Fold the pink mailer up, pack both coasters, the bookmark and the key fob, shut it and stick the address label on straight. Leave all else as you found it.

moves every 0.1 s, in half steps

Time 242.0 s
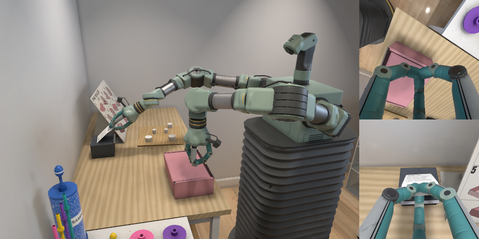C522 R417630555417554490514539591000t500494647i507504646m493504647e525579596 L516626455500600500468500405000t500507632i505498633m495497633e573555415

R498430499
R504440499t500510495e503468488
R506460500i489494493m514491491
hold
R504494501i488494493
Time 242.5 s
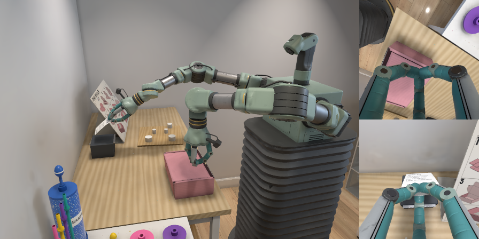C522 R416621555417554490514539591000t500494647i506503646m493504647e526573595 L516626455500600500468500405000t500507632i505498633m495497633e573555415

Rt500511494
Ri488493492m515490490
R509494496501500496500
R525488486503500480500i487493492
R545478471505500460500
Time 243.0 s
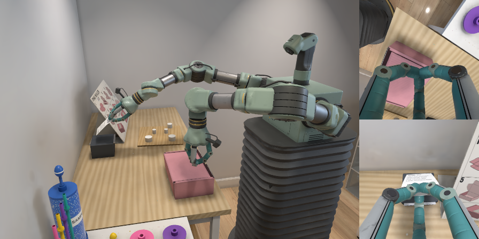C522 R418620554420560490517537591000t500494647i506503646m493504647e526571594 L516626455500600500468500405000t500507632i505498633m495497633e573555415

R571472453507500442500
R594470436507498436500
R610476424506498446500
R616482421504498462500
R620492424503500480500
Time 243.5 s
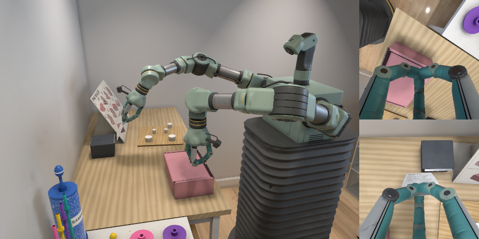C522 R439616539448585493528524593000t500494647i506503646m493504647e528560584 L516626455500600500468500405000t500507632i505498633m495497633e573555415

R621500429
R621506429
R621506427
R622506425
R620506423500498500500
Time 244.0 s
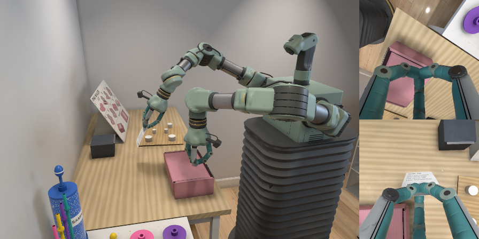C522 R466617523449586494529523593000t500494647i506503646m493504647e533548585 L516626455500600500468500405000t500507632i505498633m495497633e573555415

R617506426499498504500
R614508431499498510500
R600510442498500514500
R588510449498500516500 L498500506
R577510452497500520500 L478510521
